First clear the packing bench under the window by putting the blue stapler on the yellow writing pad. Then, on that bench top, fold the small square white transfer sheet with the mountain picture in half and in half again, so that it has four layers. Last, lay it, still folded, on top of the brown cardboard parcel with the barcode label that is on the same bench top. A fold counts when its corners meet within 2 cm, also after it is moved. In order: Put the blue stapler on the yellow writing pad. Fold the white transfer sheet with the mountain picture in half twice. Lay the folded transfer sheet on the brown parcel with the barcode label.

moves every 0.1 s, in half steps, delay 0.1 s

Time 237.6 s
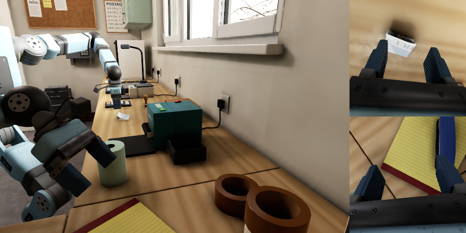C517 R463555338568572486480500402084e334522320 L419574531500600500464500593060e372486608

L513500484500436500500
L513502484500436500500
L513502484500438500500
L513500484500438500500
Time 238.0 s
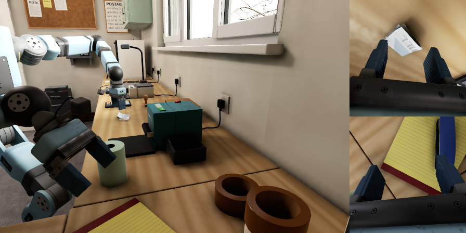C517 R463555338568572486481500402084e334522320 L422574527500600500425500566060e375491606

L513500484500436500500
L513502484500438500500
L513502484498442500500
L513500486500446500500
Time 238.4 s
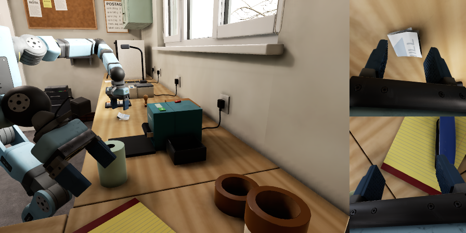C517 R463555338568572486481500402084e334522320 L426575523500600500402500519060e378496605

L510500492500458498500
L505502493500474498500
L501500496500486500500
hold
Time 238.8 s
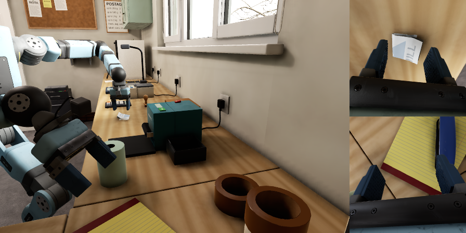C517 R463555338568572486481500402084e334522320 L427575522500600500400500497060e379498604

hold
hold
L499508516500502500484
L496518534
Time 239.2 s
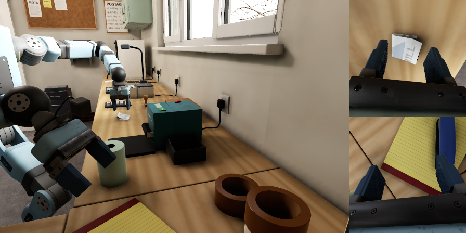C517 R463555338568572486481500402084e334522320 L427575523500600500400500496060e379497605

L494522544
L494524544
L496536532
L498544520
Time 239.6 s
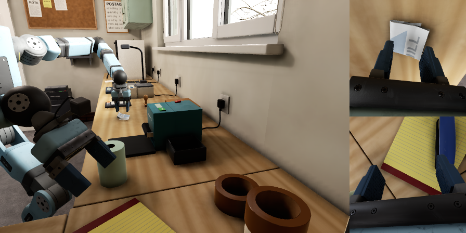C517 R463555338568572486480500402084e334522320 L426583532500600500400500497044e376491606

L499540508
L500530502
L500522500
L500518500
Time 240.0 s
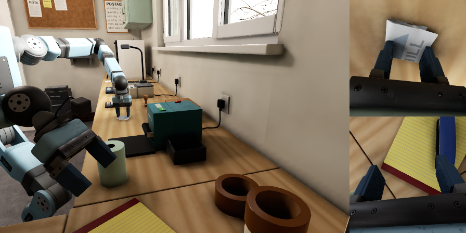C517 R463555338568572486481500402084e334522320 L426589533500600500400500497044e377494606

hold
L500506500
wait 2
L500506500500500502490
L500506500500500502490
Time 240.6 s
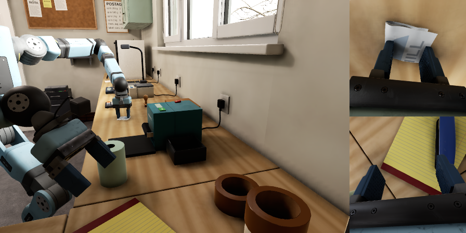C517 R463555338568572486481500402084e334522320 L426589533501600500400501496044e377494605

L500506500500500502490
L500506500500500502490
hold
hold
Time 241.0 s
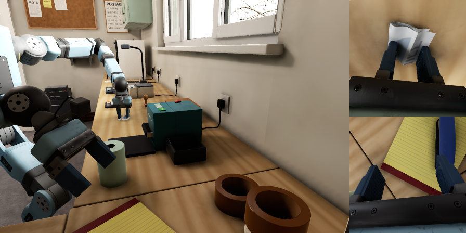C517 R463555338568572486481500402084e334522320 L426589533501600500400501496027e377494605

hold
hold
L498500500500500500506
L498494500
L500486500
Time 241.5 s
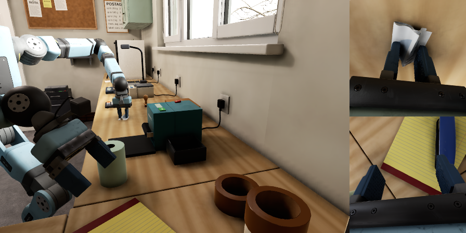C517 R463555338568572486481500402084e334522320 L426589533501600500400501496033e377494606

L500476500
L501468496
L500466490
L501466482
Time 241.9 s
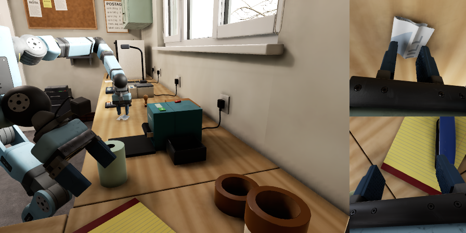C517 R463555338568572486481500402084e334522320 L426581531501600500400501496033e376491606

L503468474
L501472470
L501480474
L501490484
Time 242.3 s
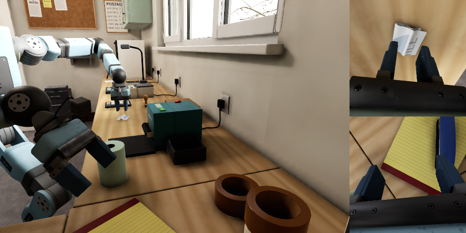C517 R463555338568572486481500402084e334522320 L426576526501600500400501496033e377494606

hold
hold
hold
L495500503500514500540
L491500504500532500540
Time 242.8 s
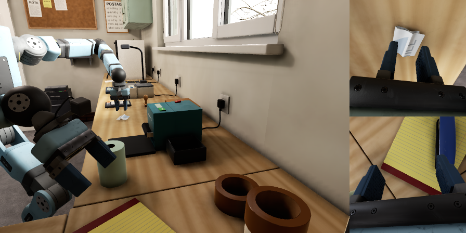C517 R463555338568572486481500402084e334522320 L426576525501600500400501498033e377494606

L489498504500548500540
L487498506502558500540
L484498507502564500520e488492508
L484496507500566500500
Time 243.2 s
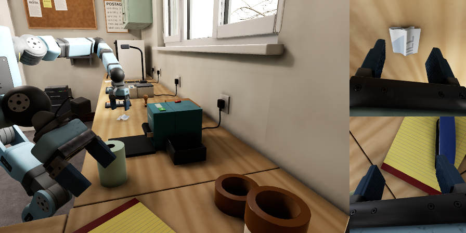C517 R463555338568572486481500402084e334522320 L423576526500600500406500535076e375492606

L484496507500566500500
L482498507500566502500
L484498507500566502500
L484498507500564500500
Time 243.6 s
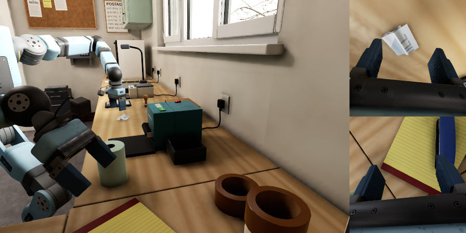C517 R463555338568572486481500402084e334522320 L419575528500600500441500580076e373488607

L485498505500564500500
L484496507500566500500
L484496507500562500500
L487498506500556500500
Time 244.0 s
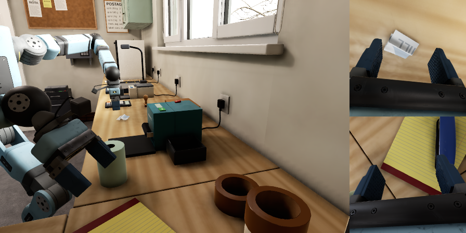C517 R463555338568572486481500402084e334522320 L416574530500600500480500598076e371485608

L491498504500544500500
L493498503500530500500
L496500501500514500500
hold
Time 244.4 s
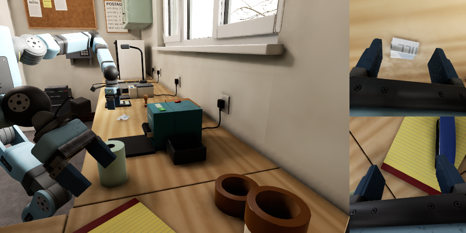C517 R463555338568572486481500402084e334522320 L414574530500600500509500600076e370483608

hold
L514510501
L527522499
L535530496
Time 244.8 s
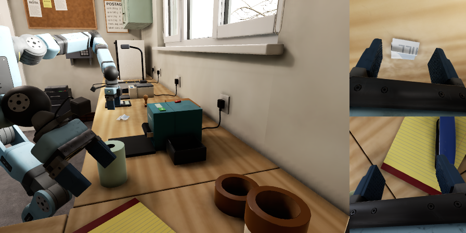C517 R463555338568572486481500402084e334522320 L417576530500600500509500600076e372485608

L539534497500498500500
L537536499
L529536499
L517532497
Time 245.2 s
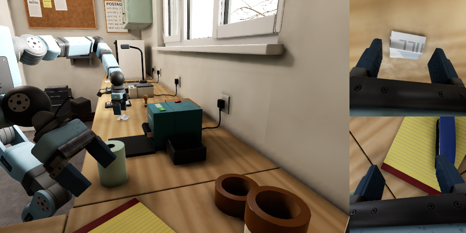C517 R463555338568572486481500402084e334522320 L425584530500600500508500600076e377494606

L508524499
L504520501
L500516500
L500510500500498500500
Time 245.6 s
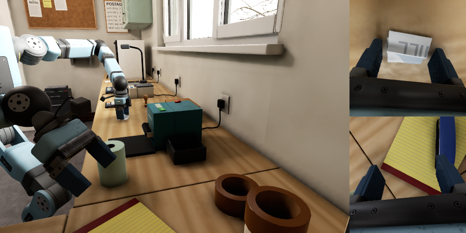C517 R463555338568572486481500402084e334522320 L426589530500600500508500600076e378497605

hold
hold
hold
L500500500500500500497
L500500500500500500496
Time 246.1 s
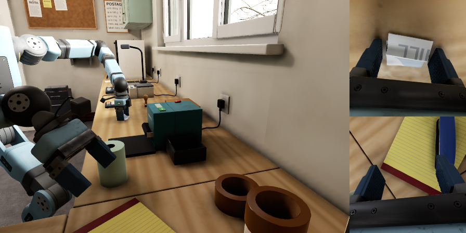C517 R463555338568572486481500402084e334522320 L426589530500600500507500600073e378497605

hold
L500500500500500500497
hold
L500500500500500500497
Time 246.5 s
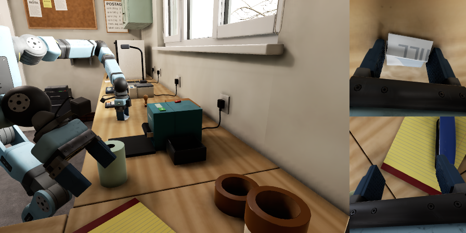C517 R463555338568572486481500402084e334522320 L426589530500600500507500600069e378497605

hold
L500500500500500500497
hold
L500500500500500500497
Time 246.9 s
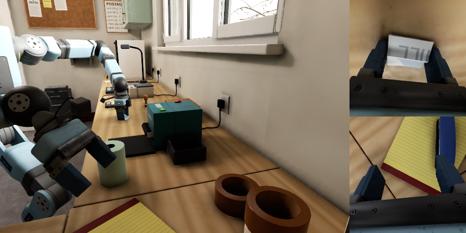C517 R463555338568572486481500402084e334522320 L426589530500600500507500600061e378497605

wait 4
L500484500500500500496
L502466500500500500509
L504456501500500500497
L508450501500500500496
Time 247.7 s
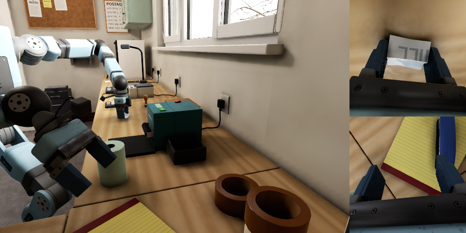C517 R463555338568572486481500402084e334522320 L426584530500600500507500600060e377494606

L516436503500500500509
L526424505500500500497
L535420506500500500490
L545426508
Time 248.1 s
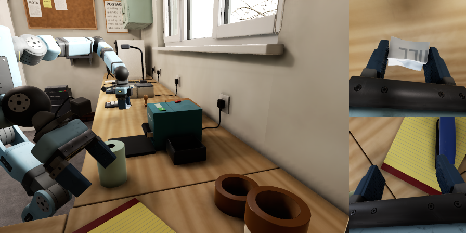C517 R463555338568572486480500402084e334522320 L432567531500600500508500600053e374490607

L565448514500500500505
L563474511
L533492506
hold
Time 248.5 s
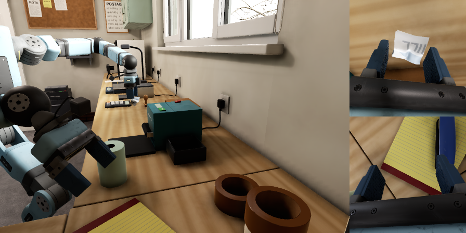C517 R463555338568572486481500402084e334522320 L442560533500600499508501600058e377493606

hold
hold
hold
L500500500
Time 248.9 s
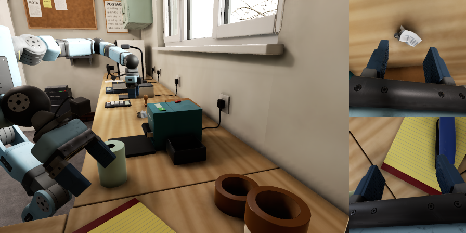C517 R463555338568572486481500402084e334522320 L443560533500600500508500600058e377493606

L500500500500498500484
L503504496500486500500
L505512493500472500500
L508518489500456500500
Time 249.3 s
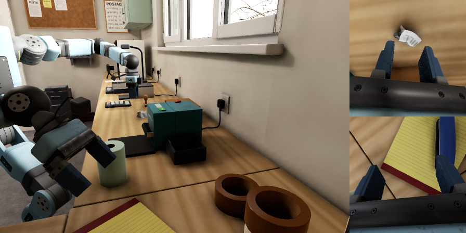C517 R463555338568572486481500402084e334522320 L443561532500600500497500600042e378494605

L508522487500444500500
L509524485500440500500
L511524486500438500500
L511524486500438500500
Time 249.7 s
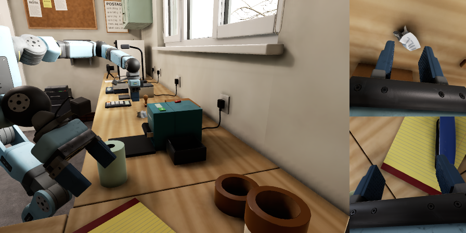C517 R463555338568572486481500402084e334522320 L445565529500600500459500591042e381500603

L508524487500438500500
L508522487500440500500
L508520487500446500500
L508516491500460500500
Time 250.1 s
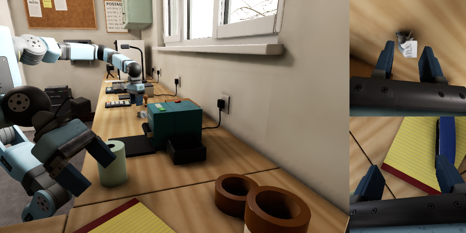C517 R463555338568572486481500402084e334522320 L447571526500600500420500560042e384505601

L505510495500474500500
L503504496500486500500
hold
hold
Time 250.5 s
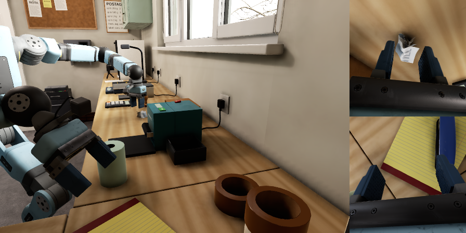C517 R463555338568572486481500402084e334522320 L448572525500600500413500549042e385506600

hold
L505508515500500500460
L512516533500500500460
L516522537500500500460
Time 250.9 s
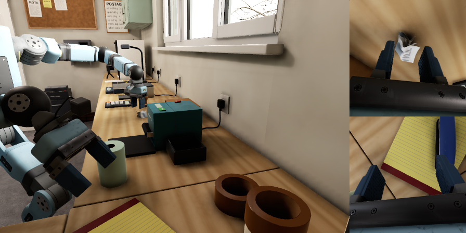C517 R463555338568572486481500402084e334522320 L450575530500600500413500549042e384505601

L516526533
L508528522
L502528511
L499528504
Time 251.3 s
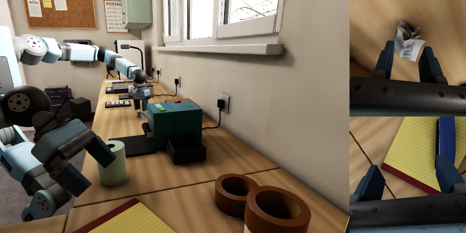C517 R463555338568572486481500402084e334522320 L451581534500600500413500549012e384505601

L498526502500500500477
L496522501
L496520501
hold
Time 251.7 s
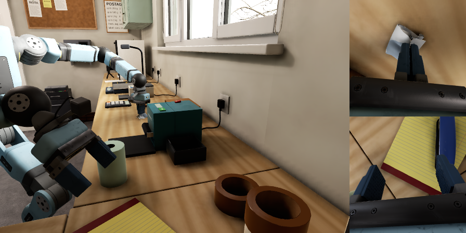C517 R463555338568572486481500402084e334522320 L450585534500600500413500549001e384507601

hold
L500502500
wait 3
L500508500
L500514500
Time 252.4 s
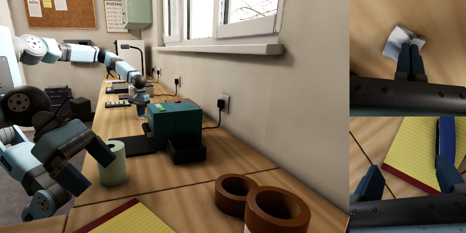C517 R463555338568572486481500402084e334522320 L450586534500600500413500549001e384507601

L498518502
L498520502
L500518500
L500518500
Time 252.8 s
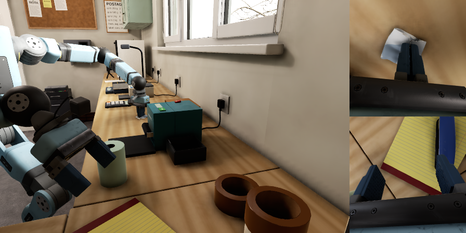C517 R462555338568572486481500402084e334522320 L450588534500600500413500549001e384508601

hold
hold
hold
hold
L500506500
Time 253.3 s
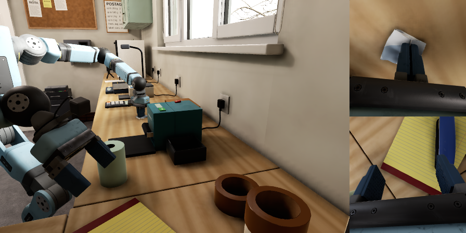C517 R462555338568572486481500402084e334522320 L450589534500600500413500549001e384508601

L500498500
L500488500
L500474500
L497464495
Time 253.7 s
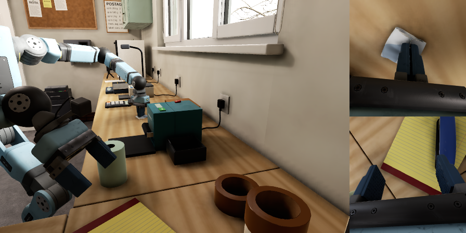C517 R463555338568572486481500402084e334522320 L450585534500600500413500549001e384506601

L494460491
L491462482
L487464473
L483472469
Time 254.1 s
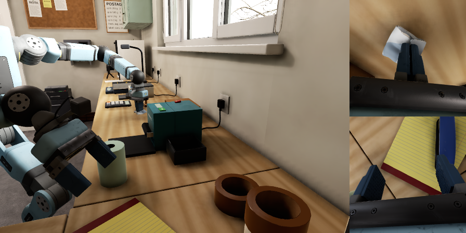C517 R463555338568572486481500402084e334522320 L448577530500600500413500549001e383504602

L483480470
L491490482
hold
hold
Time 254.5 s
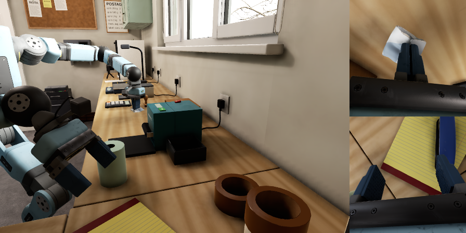C517 R463555338568572486481500402084e334522320 L446575526500600500413500549001e384505601

hold
L510482502
L522460504
L535442506
L547436511
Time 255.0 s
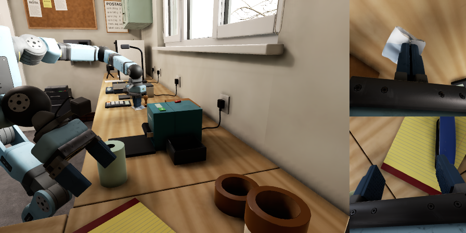C517 R463555338568572486481500402084e334522320 L449569527500600500413500549001e384505601

L567450514
L587470516
L600488518e544542461
L604498521
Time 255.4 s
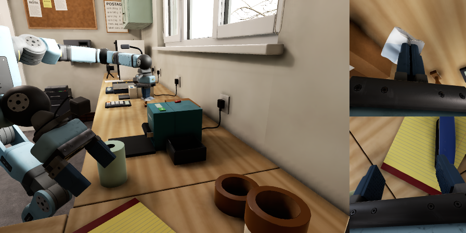C517 R463555338568572486481500402084e334522320 L465559530500600500413500549001e391512595

L606500521
L604502521
L602502520
L594506517
